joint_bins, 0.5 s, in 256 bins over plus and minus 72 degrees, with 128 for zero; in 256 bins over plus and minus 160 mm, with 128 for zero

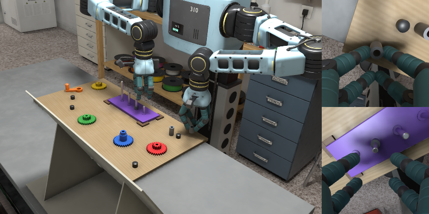R joints 94 15 -98 111 -90 82 36, 347 24 90, 1 0 -100, -51 -86 -1, 36, tips 19 -26 131, 19 26 131, -19 26 131, -19 -26 131. L joints 86 78 -103 142 -104 81 -2, 309 240 48, 0 0 -100, 39 -92 0, 11, tips 19 15 131, 19 -12 131, -19 -6 131, -19 6 131. Torso joints 729. Base. Camera 1020 806 608, -61 -62 -49, -73 68 4

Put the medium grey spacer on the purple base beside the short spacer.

134 169 132 153 134 135 114 83 128 128 128 128 128 128 128 128 128 128 128 128 133 85 135 116 139 133 159 0 128 128 128 128 128 128 128 128 128 128 128 128 128 128 128 128
